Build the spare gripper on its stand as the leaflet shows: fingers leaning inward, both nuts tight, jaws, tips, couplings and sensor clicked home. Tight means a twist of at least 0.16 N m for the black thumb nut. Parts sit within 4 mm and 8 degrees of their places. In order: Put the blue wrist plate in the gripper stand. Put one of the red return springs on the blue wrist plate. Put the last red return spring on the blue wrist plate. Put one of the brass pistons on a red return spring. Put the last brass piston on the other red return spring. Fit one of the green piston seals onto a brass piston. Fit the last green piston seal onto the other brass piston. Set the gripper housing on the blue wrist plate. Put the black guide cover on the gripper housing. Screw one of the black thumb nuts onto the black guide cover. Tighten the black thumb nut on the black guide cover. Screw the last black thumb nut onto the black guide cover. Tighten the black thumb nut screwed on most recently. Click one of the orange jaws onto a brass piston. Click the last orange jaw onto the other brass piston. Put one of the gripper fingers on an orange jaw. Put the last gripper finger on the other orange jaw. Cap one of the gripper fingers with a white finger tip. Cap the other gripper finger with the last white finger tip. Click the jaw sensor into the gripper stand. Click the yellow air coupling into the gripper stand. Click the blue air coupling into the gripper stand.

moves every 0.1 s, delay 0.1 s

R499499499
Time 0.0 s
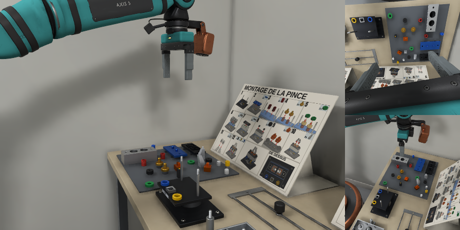C511 R504514461500600500447500585110

R499504504500499500500
R499513512500496500500
R499525522500487500500
R499535531500475500460
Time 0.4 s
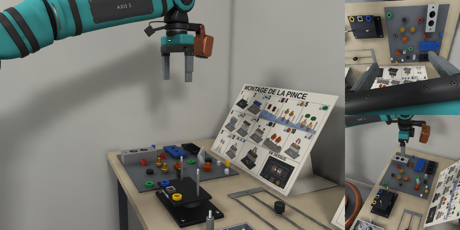C511 R504516463500600500446500584110

R498540537500464500460
R498542539500457500470
R498542538501454500500
R498541537501454500500
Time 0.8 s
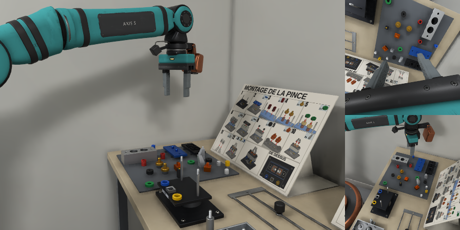C511 R504529474500600499419500559065

R498541537501454500500
R499542538501454500500
R499542538501455500500
R499543539500458500500
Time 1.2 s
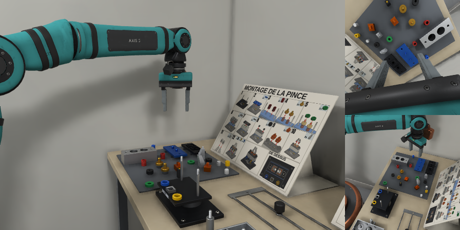C511 R504546489500600500400500500065

R499539535500467500500
R498531529500479500500
R499520518501490500500
R499509508
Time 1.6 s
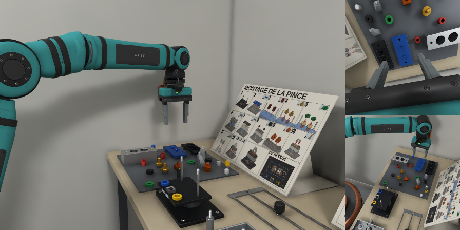C511 R504559501500600499407500464065

R499503502
hold
hold
hold
hold
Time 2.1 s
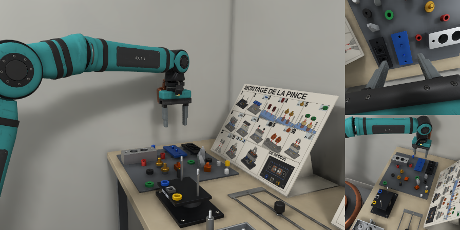C511 R503561503500600500407500463065

hold
R500497498
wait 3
R499500499
R499510501
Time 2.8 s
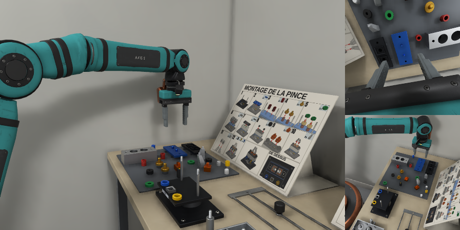C511 R504560503500600500407500463065

R498522503
R498535506500499501500
R498542507
R498545504
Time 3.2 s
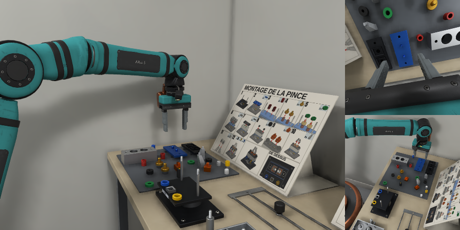C511 R503567504500600500407500463065

R498544501500500500500
R499536499
R500527499
R500516499
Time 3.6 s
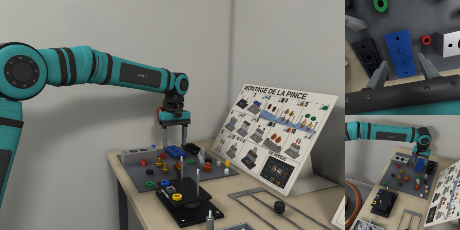C511 R503582505499600500407499462065

hold
hold
hold
R500498499500500500460
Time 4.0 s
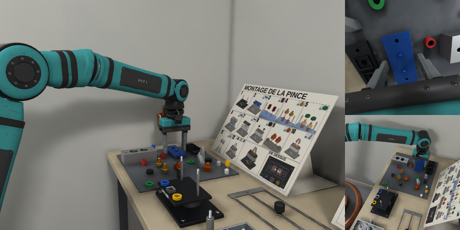C511 R503587505499600500407499462065

R500498499500500500460
R500499499500500500460
R499499499500500500490
R499499499500500500490
R499499499500500500490
hold
R500499498
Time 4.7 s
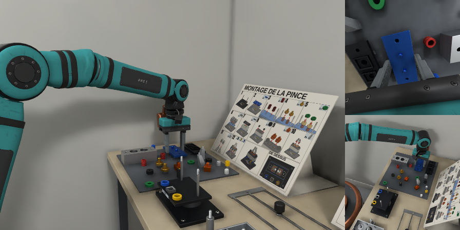C511 R503586505499600500407499462051

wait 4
R500489496
R501478490
R502467474
R503463458
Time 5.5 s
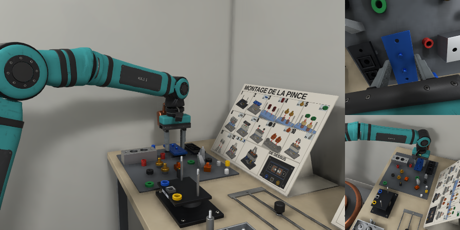C511 R503583504499600499407499462051

R504465445
R505470438
R506475435
R506477433
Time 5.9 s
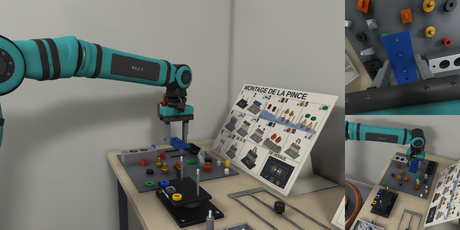C511 R505572485499600500407499462051

R505478433
R505478433
R505479433
R506479433
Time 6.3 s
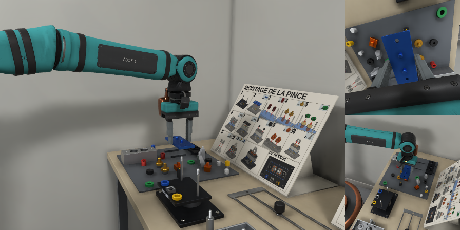C511 R507565463499600500407499462051

R506479433
R506479434
R505479433
R505480433
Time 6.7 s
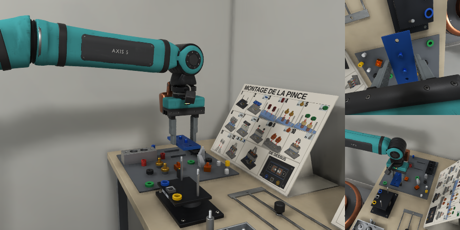C511 R509559443499600500407499462051

R505485433
R506491436
R504502449
R503511466
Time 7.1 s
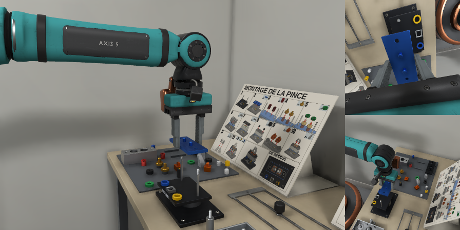C511 R511554418499600500407499462051

R501514483
R500510493
R499506498
hold
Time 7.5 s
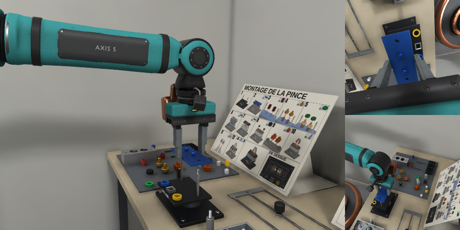C511 R511558412499600500407499462051

hold
R499499500
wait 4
R498499501
hold
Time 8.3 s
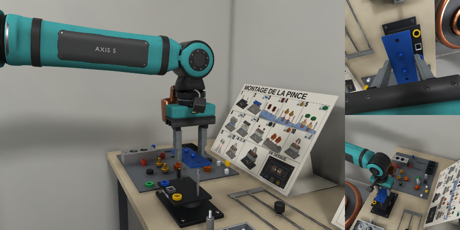C511 R511559411499600500407499462051

hold
hold
hold
R499502499
R499507499
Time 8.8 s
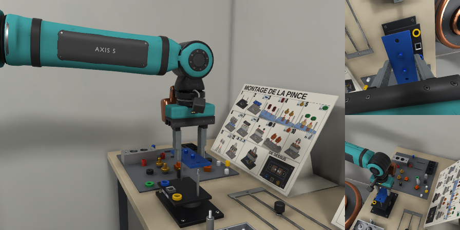C511 R511559412499600500407499462051

R499511499
R499514500
R499520500
R499526500
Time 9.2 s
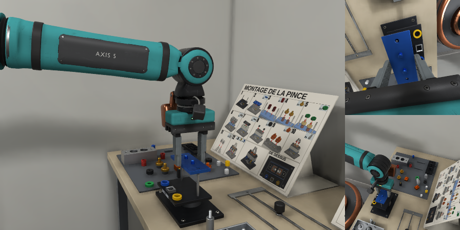C511 R511563412499600500407499462051

R499530500
R499530500
R499525500
R499519499
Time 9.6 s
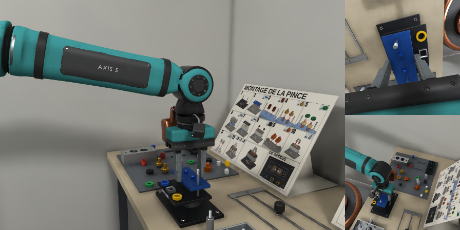C511 R511573412499600500407499462051

R499510500
R499504500
R499500500
hold
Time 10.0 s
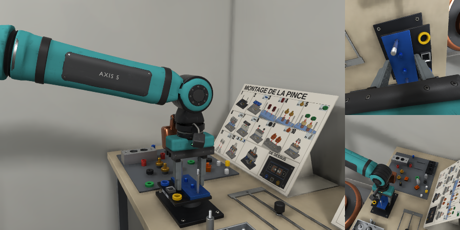C511 R511578412499600500407499462051

hold
R499499500500500500514
R499499500500500500506
hold
hold
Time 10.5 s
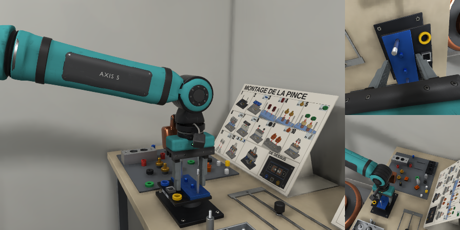C511 R511578412499600500407499462057

hold
hold
R499486500
R499472501
R495454506
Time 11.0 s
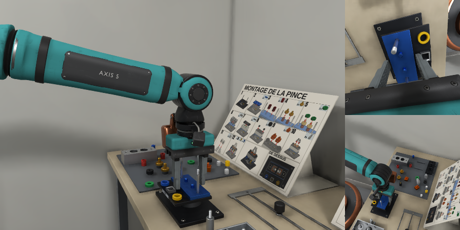C511 R511577412499600500407499462057

R491446515500500500474
R483448529
R476457542
R470473553
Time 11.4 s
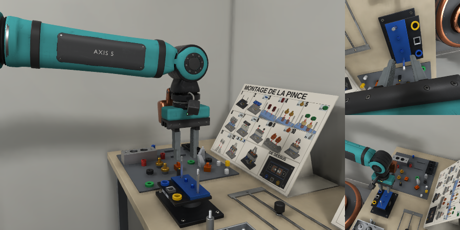C511 R508559418499600500407499462031

R467486558
R465498561
R465505561501500500500
R465510561
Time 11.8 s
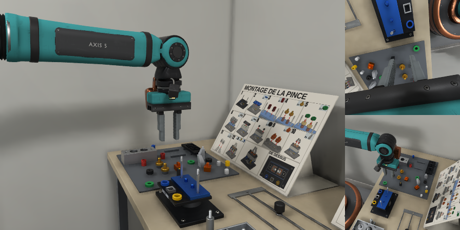C511 R499554435500600499407499462031

R465513561
R466516561
R467520560501500500500
R468527556
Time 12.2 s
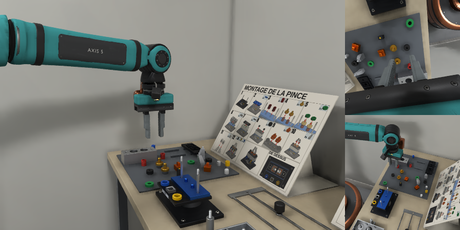C511 R486559459500600499407500462031

R471533550
R479535536
R487532522
R493521509
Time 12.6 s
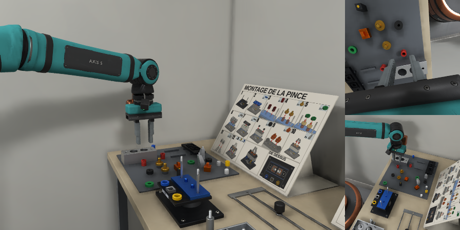C511 R477570475500600499407500462031

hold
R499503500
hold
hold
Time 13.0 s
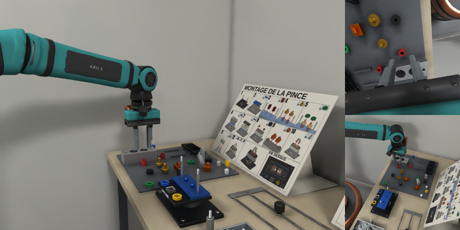C511 R476574476500600500407500462031

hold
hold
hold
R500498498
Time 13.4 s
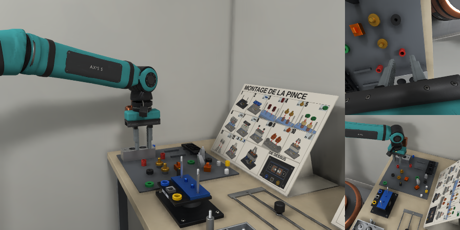C511 R476574476500600500407500462031

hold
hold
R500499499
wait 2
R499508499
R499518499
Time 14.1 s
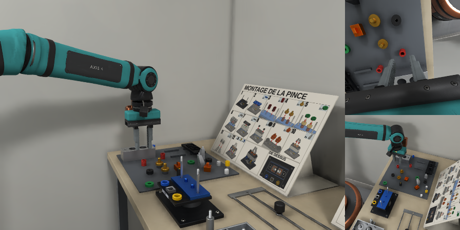C511 R476574476500600500407500462031

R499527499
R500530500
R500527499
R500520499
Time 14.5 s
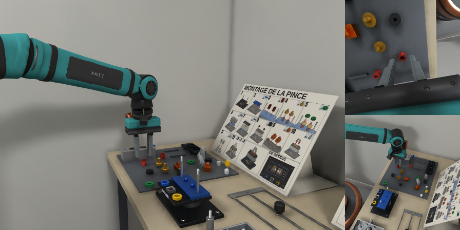C511 R476581476500600500407500462031

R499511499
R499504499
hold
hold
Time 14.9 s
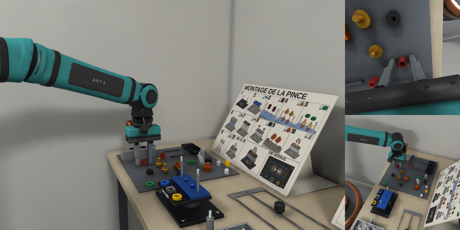C511 R476588476500600500407500462031

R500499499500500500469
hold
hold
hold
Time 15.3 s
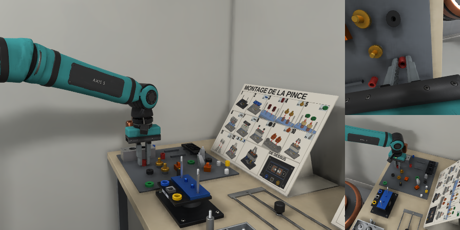C511 R476588476500600500407500462016

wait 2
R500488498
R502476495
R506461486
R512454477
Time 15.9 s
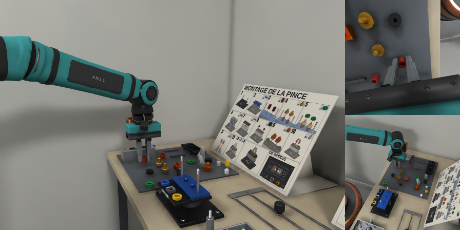C511 R477583476500600500407500462016

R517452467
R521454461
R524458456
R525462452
